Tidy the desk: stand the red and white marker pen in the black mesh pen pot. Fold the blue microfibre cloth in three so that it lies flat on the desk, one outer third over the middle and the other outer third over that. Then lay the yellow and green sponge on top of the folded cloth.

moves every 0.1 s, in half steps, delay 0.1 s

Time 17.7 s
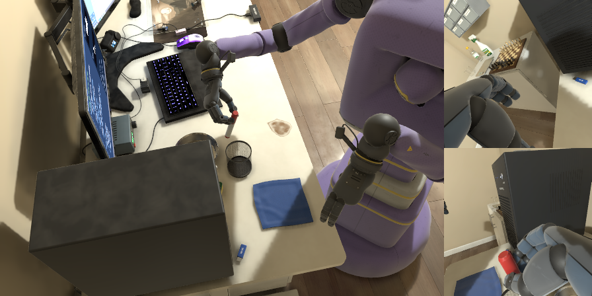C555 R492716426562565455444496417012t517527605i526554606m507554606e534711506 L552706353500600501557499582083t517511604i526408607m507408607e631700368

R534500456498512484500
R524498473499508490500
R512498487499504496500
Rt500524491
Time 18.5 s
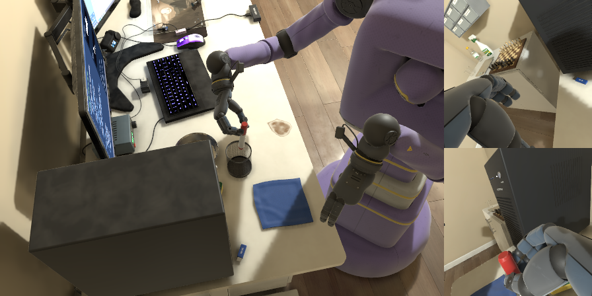C555 R498716417564557449437501422012t517526606i526554606m507554606e538716503 L552706353500600501557499582083t517511604i526408607m507408607e631700368

R504500501
hold
R502498500
hold
hold
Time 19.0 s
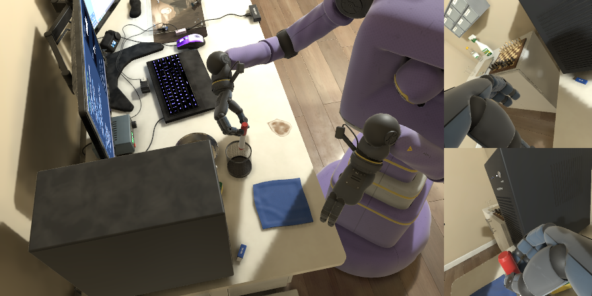C555 R498717417564557449437501422012t517526606i526554606m507554606e538716503 L552706353500600501557499582083t517511604i526408607m507408607e631700368

R500506502498500498500
R496516503493500495500
R490534503487500492500
R485550506481500489500
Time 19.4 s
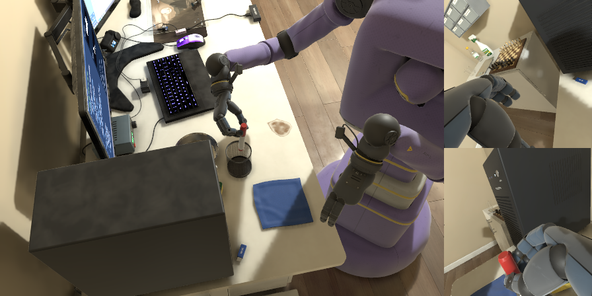C555 R497719417565555448437500422012t517526606i526554606m507554606e539717502 L552706353500600501557499582083t517511604i526408607m507408607e631700368

R487564510478498485500
R486570514476498485500
R490568515478500485500
R494560511482500487500
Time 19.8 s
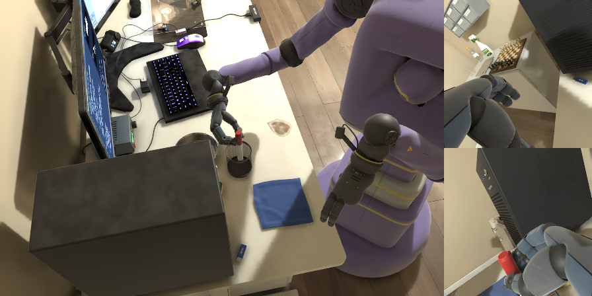C555 R493732419571539441438494422012t517526606i526554606m507554606e542721496 L552706353500600501557499582083t517511604i526408607m507408607e631700368

R499548508489500492500
R499536504494500497500
R502522500
R504510499
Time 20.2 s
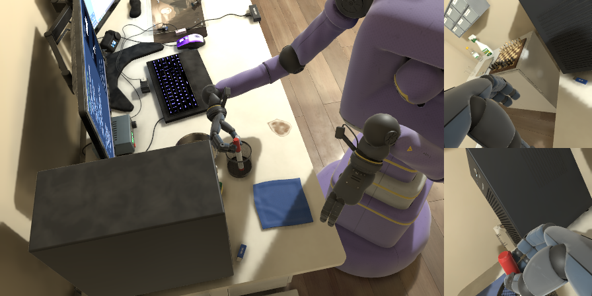C555 R492743421573528437437491423012t517526606i526554606m507554606e542722490 L552706353500600501557499582083t517511604i526408607m507408607e631700368

R504504501
hold
hold
hold
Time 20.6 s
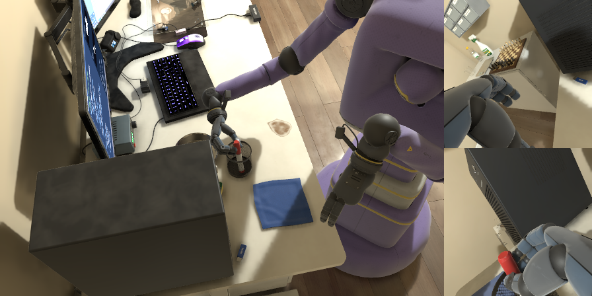C555 R492745421573528437437491423012t517526606i526554606m507554606e542722490 L552706353500600501557499582083t517511604i526408607m507408607e631700368

hold
R502496500t499518493i500488495m500494498
Rt500506498i500496498m500498499
Rt500499500i500501500m500501500
Rt500497500i500503500m500503500
Rt500495500i500505500m500505500
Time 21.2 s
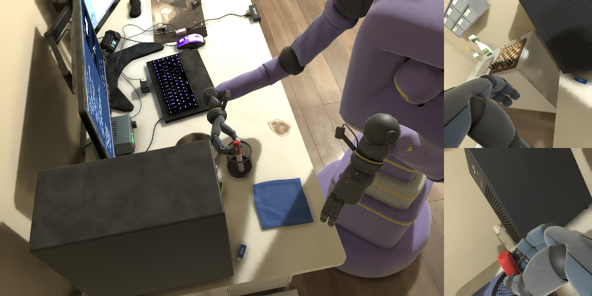C555 R492745421573528437437491423015t516525606i526555606m507555606e542722490 L552706353500600501557499582083t517511604i526408607m507408607e631700368

Rt500490500i500510500m500510500
Rt500492500i500508500m500508500
Rt500495500i500504500m500504500
hold
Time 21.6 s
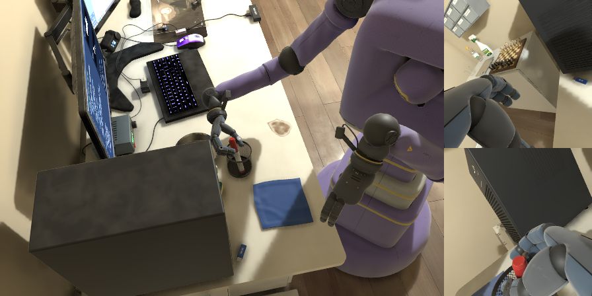C555 R492745421573528437437491423031t516517606i526564606m507564606e542722490 L552706353500600501557499582083t517511604i526408607m507408607e631700368

hold
hold
Rt500501500
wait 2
R502486500t501504500i500499500
R502474500t501509499i500495499m500497500
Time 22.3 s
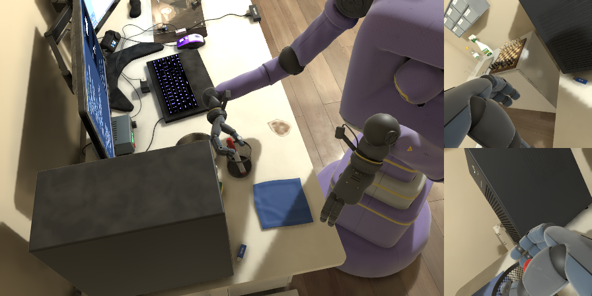C555 R492745421573528437437491423032t516517606i526564606m507564606e542722490 L552706353500600501557499582083t517511604i526408607m507408607e631700368

R504456503t501504499i500498500m500499500
R506446501500498502500t500499500i500499500
R508448497503496508500
R513458494504492515500
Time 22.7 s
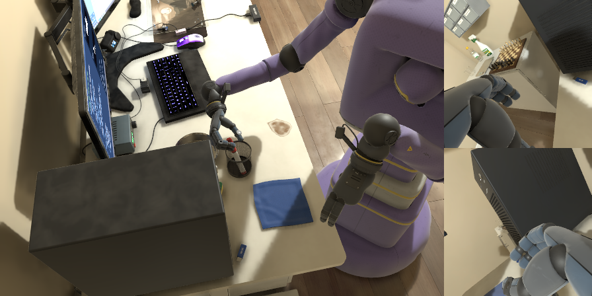C555 R492736420573529438438490422026t517521605i526562606m507562606e543722492 L552706353500600501557499582083t517511604i526408607m507408607e631700368

R521474491507488523500t500498500
R526486489508486529500
R528492488510484532500
R530494488510484534500
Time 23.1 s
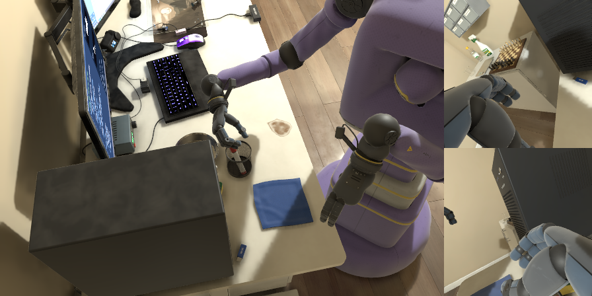C555 R496732419571546447448485416029t517518605i526562606m507562606e542721495 L552706353500600501557499582083t517511604i526408607m507408607e631700368

R530494488512484534500
R530494488512482534500
R530494486510482534500
R530496486510484534500
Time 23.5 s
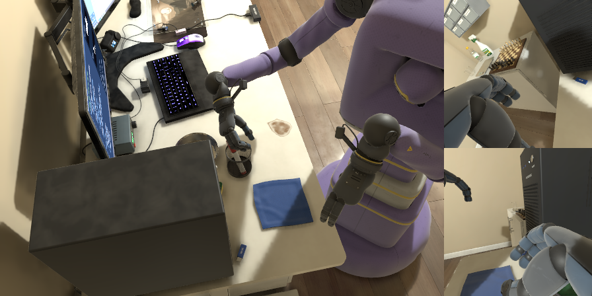C555 R502732416563567461464481409029t517518605i526562606m507562606e541719497 L552706353500600501557499582083t517511604i526408607m507408607e631700368

R532500484510484534500
R533508482510484534500
R533518480510484532500
R533524478512484532500
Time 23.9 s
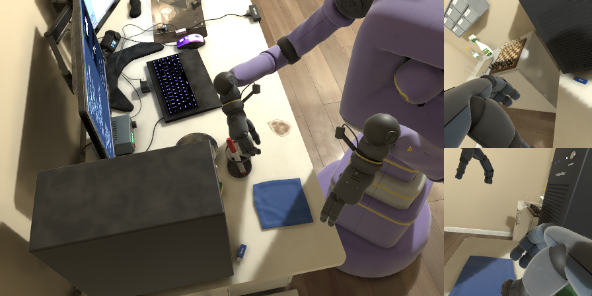C555 R508734413548583473480481404029t517518605i526562606m507562606e540718498 L552706353500600501557499582083t517511604i526408607m507408607e631700368

R533528476512484534500
R535528477510482534500
R536530475510482534500
R535530477510484534500
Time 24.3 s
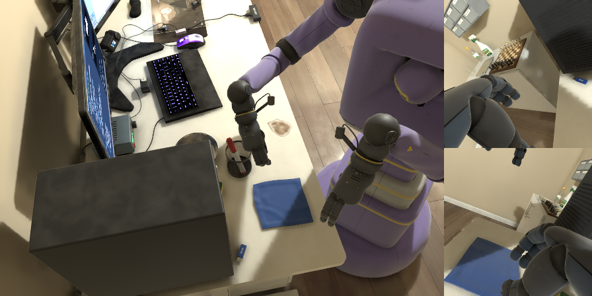C555 R515741408529595486497486401029t517518605i526562606m507562606e539718497 L552706353500600501557499582083t517511604i526408607m507408607e631700368

R533538478510486532500
R529546482508488527500
R524556485505490521500
R519560490504492517500
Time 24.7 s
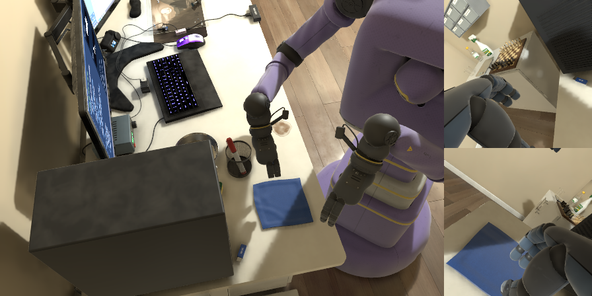C555 R520751403508600494510494401029t517518605i526562606m507562606e540720495 L552706353500600501557499582083t517511604i526408607m507408607e631700368

R515548494503494510500
R510530497503496506500
R506514499
hold
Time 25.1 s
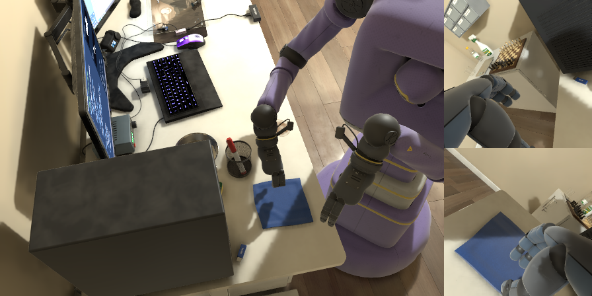C555 R522761402501600497514497401029t517518605i526562606m507562606e543722494 L552706353500600501557499582083t517511604i526408607m507408607e631700368

R502498500
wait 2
R502498500
R502502500
R504506501
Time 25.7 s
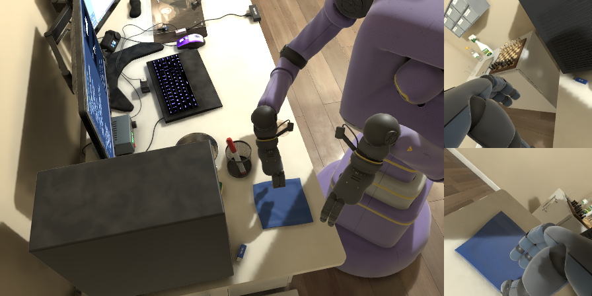C555 R522762402501600497514497401029t517518605i526562606m507562606e543722494 L552706353500600501557499582083t517511604i526408607m507408607e631700368

R504508501498500502500
R504508503
R502508502e511506495
R502508500e509506493
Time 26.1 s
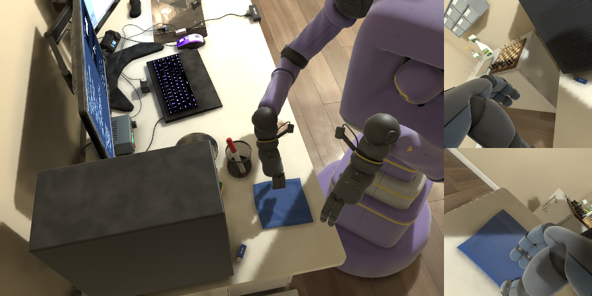C555 R523764402500600496514496401029t517518605i526562606m507562606e544722494 L552706353500600501557499582083t517511604i526408607m507408607e631700368

R502508500
R502508500
R502508500
R502508500
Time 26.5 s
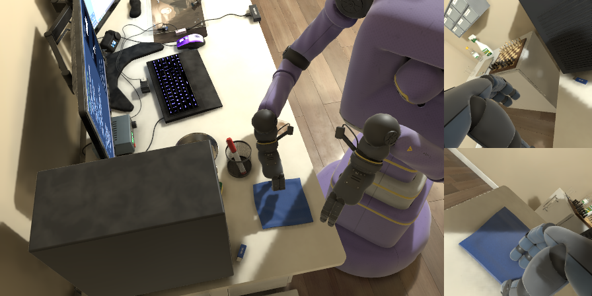C555 R523766402500600496514496401029t517518605i526562606m507562606e546723493 L552706353500600501557499582083t517511604i526408607m507408607e631700368

R502508500
R504510501
R504510501
R502508500
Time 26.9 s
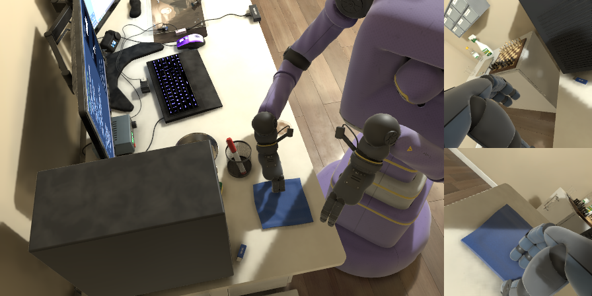C555 R523769402500600496514496401029t517518605i526562606m507562606e546723493 L552706353500600501557499582083t517511604i526408607m507408607e631700368

R502496500
hold
Ri500501501
Rm500501501
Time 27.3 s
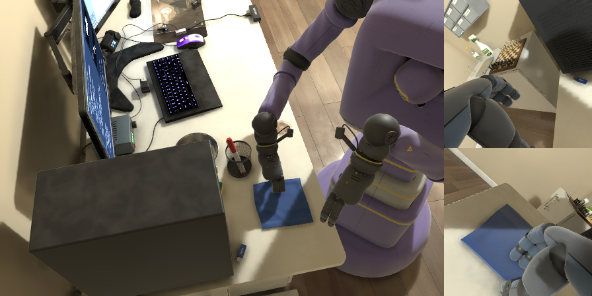C555 R523769402500600496514496401029t517518605i526562606m507562606e546723493 L552706353500600501557499582083t517511604i526408607m507408607e631700368

hold
hold
R502502500
R502504500
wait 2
Rt500505500i500495500m500495500
R502502498
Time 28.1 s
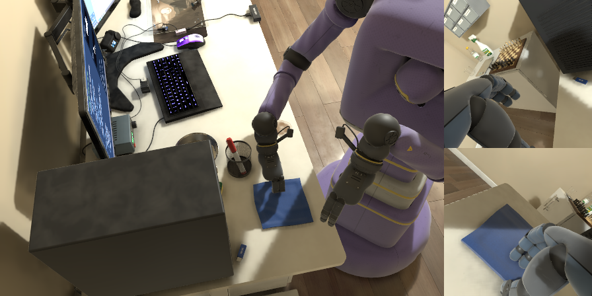C555 R523769402500600496514496401029t517518605i526562607m507562607e546723493 L552706353500600501557499582083t517511604i526408607m507408607e631700368

R503504496i500495500m500495500
R503504496t500504500i500495500m500495500
R503504496t500503500i500495500m500495500
R504504497t500503500i500495500m500495500
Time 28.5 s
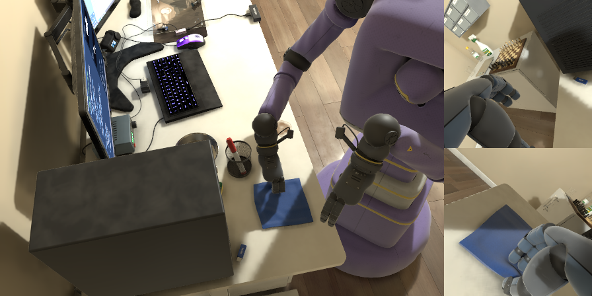C555 R523769401500600495514495401019t517522605i526557606m507557606e546724492 L552706353500600501557499582083t517511604i526408607m507408607e631700368

R504504499t500503500i500495500m500495500
R502504498t500504500i500495500m500495500
R503504496t500504500i500496500m500496500
R504504497t500505500i500496500m500496500
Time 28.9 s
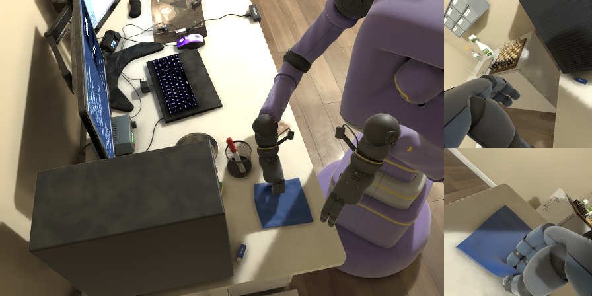C555 R523769399500600496514496401010t517525606i526551606m507551606e546724491 L552706353500600501557499582083t517511604i526408607m507408607e631700368

Ri500496500m500496500
Rt500507499i500496500m500496500
Rt500505499i500495500m500495500
Rt500504499i500501500m500495500
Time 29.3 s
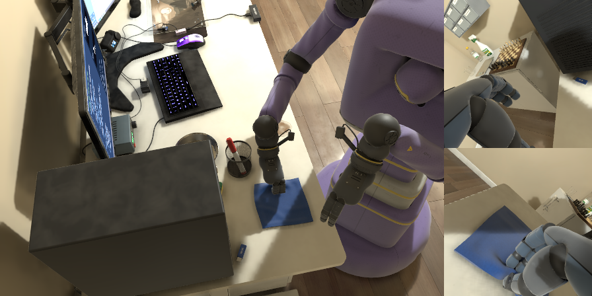C555 R523769399500600496514496401007t517525607i526548607m507548607e546724490 L552706353500600501557499582083t517511604i526408607m507408607e631700368

Ri500501500m500495500
Rm500495500
hold
R502498500502500500500
R502498498508500501500
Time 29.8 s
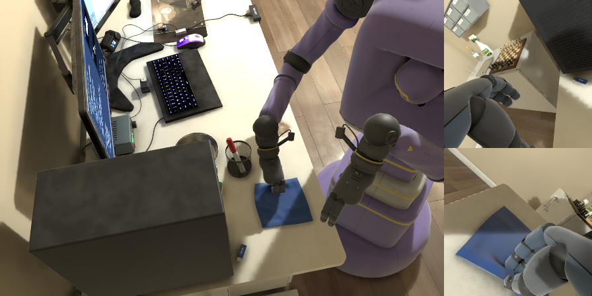C555 R523769399500600496514496401004t516526606i526546607m507546607e546724490 L552706353500600501557499582083t517511604i526408607m507408607e631700368

R504498497516500502500t501507498i500497498m500498499
R505490493524502503500t502513497i500493497m500496498
R506484489530502504500t502518494i500490495m500494497
R504480484534500505500t502518494
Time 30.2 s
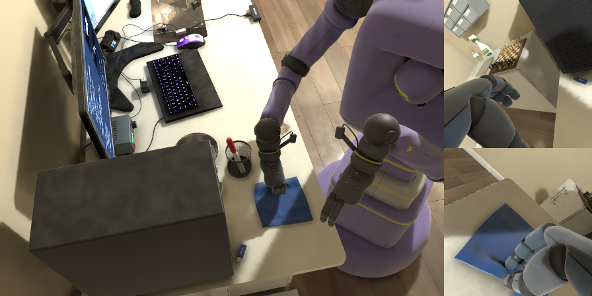C555 R523768398499600509513509401002t516528606i526545606m507545606e544724486 L551706353500600501557499582083t517511604i526408607m507408607e631700368

R504480482534500505500i500490495
R504482482534500505500
R506484483534500505500
R507486481532500504500
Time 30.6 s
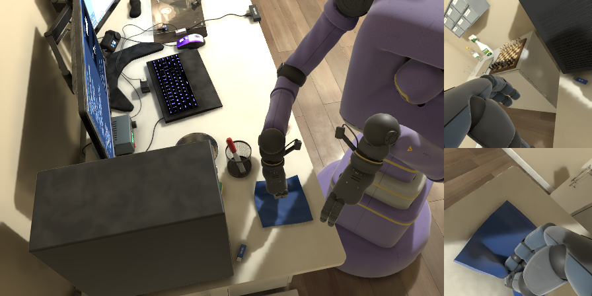C555 R524764395496594534513534407001t516528606i526544606m507544606e540722473 L552706353500600501557500582083t517511604i526408607m507408607e631700368

R505488480528500504500
R505492478522500503500
R507498479516500502500
R507504479
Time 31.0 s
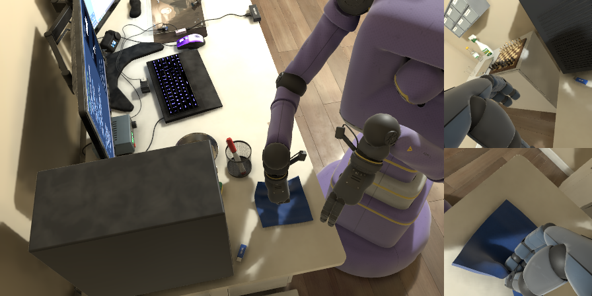C555 R524763391494586551511552415001t516528606i526544606m507544606e538719460 L552706352500600501557499582083t517511604i526408607m507408607e631700368

R504508484
R503508490
R503504496
R502500498
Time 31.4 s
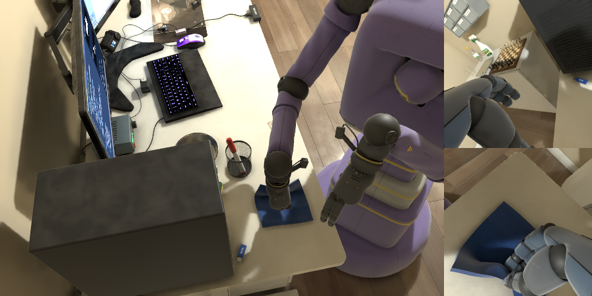C555 R525765388493585553511553416001t516528606i526544606m507544606e538718455 L552706353500600501557499582083t517511604i526408607m507408607e631700368

hold
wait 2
R502496500494500501500t502515495i500493497m500497499
R502496498488500500500t502506498i500503499m500506500
R502496498478500497500t501494500i500515501m500515501
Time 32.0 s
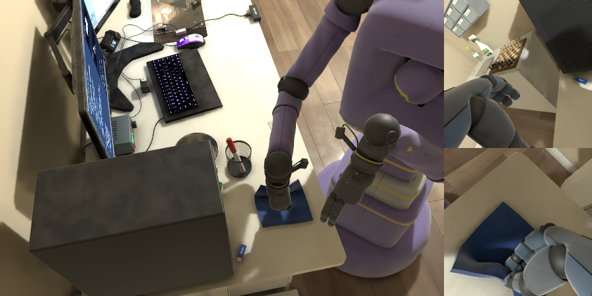C555 R525765387493586551511552415001t516528606i526544606m507544606e539718455 L552706352500600501557499582083t517511604i526408607m507408607e631700368

R503496496470498496500t501490499i500518500m500515500
R503496494466498495500t500487500i500517500m500516500
R503496492466500495500t500492500i500508500m500508500
R503498490466500495500t500497500i500503500m500503500
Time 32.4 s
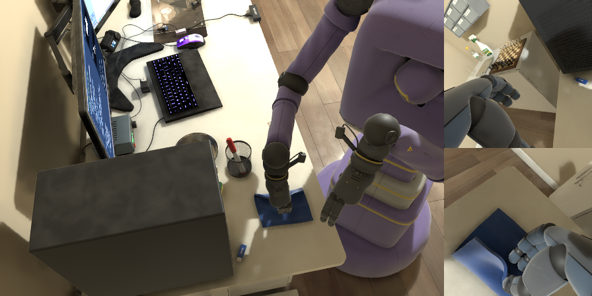C555 R525765386495594533513534407024t517521605i526560606m507560606e540721463 L552706353500600501557499582083t517511604i526408607m507408607e631700368

R504498488466500495500
R504496486468500496500
R504496484474500497500
R505494480482500498500
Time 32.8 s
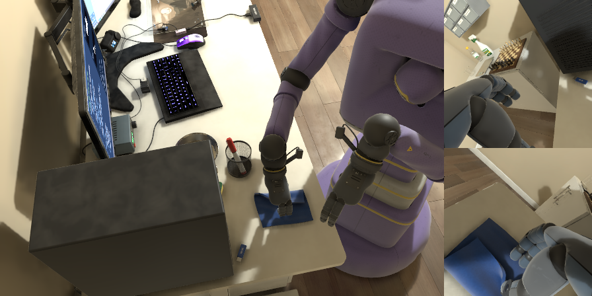C555 R525765382498600509514509401030t517517605i526563606m507563606e542723470 L552706353500600501557499582083t517511604i526408607m507408607e631700368

R507490475490500499500
R510484467
R511482465504500501500
R512486469506500501500
